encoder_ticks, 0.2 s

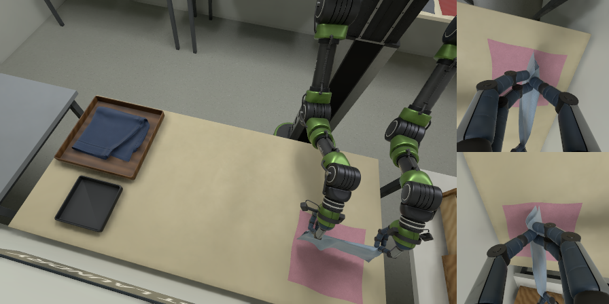R joints -11 33 84 -11 -65 -167, 755 -116 177, 24 1 -97, -97 4 -24, 0, tips 0 -3 144, 12 8 147, -12 6 146. L joints -11 33 84 -12 -65 -165, 752 115 173, 23 0 -97, 97 6 23, 0, tips 0 4 145, 12 -13 144, -12 -6 147. Torso joints 607. Base. Camera 973 -395 1016, -46 -9 -88, -24 97 3
1923,2427,3002,1920,1314,153,0,0,-3,144,12,8,147,-12,6,146,1919,2423,3002,1907,1313,171,0,0,4,145,12,-13,144,-12,-6,147,607,0,0,2048

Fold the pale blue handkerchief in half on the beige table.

1928,2457,2950,1920,1340,155,0,0,22,128,12,-15,134,-12,-15,134,1924,2451,2953,1906,1338,171,0,0,-23,127,12,-1,139,-12,18,134,607,0,0,2048
